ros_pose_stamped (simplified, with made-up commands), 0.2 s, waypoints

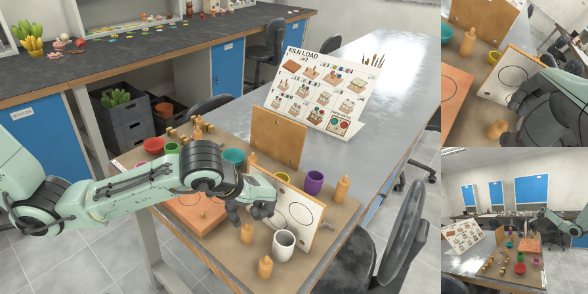R 543 -316 113, 0 0 -100, 98 -18 0, 40, tips 20 27 149, 31 86 150, 8 85 150, -13 48 80. Base. Camera 215 -606 645, 51 61 -60, 77 -64 0
pose: {position: {x: 0.5432, y: -0.3164, z: 0.1132}, orientation: {x: 0.768, y: 0.641, z: 0.001, w: 0.001}}
gripper: {position: 0.0397}
thumb: {thumb_x: 0.0196, thumb_y: 0.0267, thumb_z: 0.1488}
index: {index_x: 0.0306, index_y: 0.0857, index_z: 0.1499}
middle: {middle_x: 0.0078, middle_y: 0.0854, middle_z: 0.1498}
ring: {ring_x: -0.0135, ring_y: 0.0483, ring_z: 0.0800}
base: {forward: 0.0000, left: 0.0000, turn_left: 0.000}

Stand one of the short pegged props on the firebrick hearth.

pose: {position: {x: 0.5436, y: -0.3163, z: 0.1038}, orientation: {x: 0.768, y: 0.641, z: 0.000, w: 0.002}}
gripper: {position: 0.0398}
thumb: {thumb_x: 0.0197, thumb_y: 0.0266, thumb_z: 0.1488}
index: {index_x: 0.0305, index_y: 0.0858, index_z: 0.1499}
middle: {middle_x: 0.0078, middle_y: 0.0856, middle_z: 0.1499}
ring: {ring_x: -0.0135, ring_y: 0.0483, ring_z: 0.0802}
base: {forward: 0.0001, left: 0.0000, turn_left: 0.000}
